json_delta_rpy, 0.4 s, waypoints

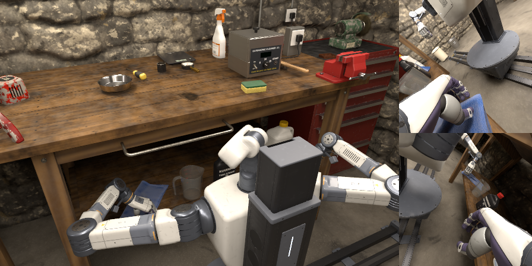R 198 -394 621, 0 -2 -100, 50 87 -1, 30, tips 15 24 125, 21 70 126, 4 69 125, -13 70 121, -28 72 109. L 410 293 453, -4 -8 -100, 43 90 -9, 24, tips 15 -28 124, 21 -66 126, 4 -66 126, -13 -66 122, -28 -69 109. Base. Camera -574 456 1477, 79 -35 -50, -41 -91 -2

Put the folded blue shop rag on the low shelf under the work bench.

{"right": {"thumb": {"thumb_x": 0.0, "thumb_y": -0.4, "thumb_z": 0.0}, "index": {"index_x": 0.0, "index_y": 0.7, "index_z": -0.1}, "ring": {"ring_x": 0.0, "ring_y": -0.1, "ring_z": 0.0}, "little": {"little_x": 0.1, "little_y": -0.1, "little_z": 0.0}}, "left": {"position": {"x": 0.7, "y": 2.2, "z": 19.9}, "rotation": {"roll": 0.0, "pitch": 0.0, "yaw": 4.0}, "grip": 0.39, "thumb": {"thumb_x": 0.0, "thumb_y": 7.0, "thumb_z": 0.0}, "index": {"index_x": 0.0, "index_y": -7.0, "index_z": 0.0}, "middle": {"middle_x": 0.0, "middle_y": -7.0, "middle_z": 0.0}, "ring": {"ring_x": 0.0, "ring_y": -7.0, "ring_z": 0.0}, "little": {"little_x": 0.0, "little_y": -7.0, "little_z": 0.0}}, "base": {"forward": 0.0, "left": 0.1, "turn_left": 0.0}}
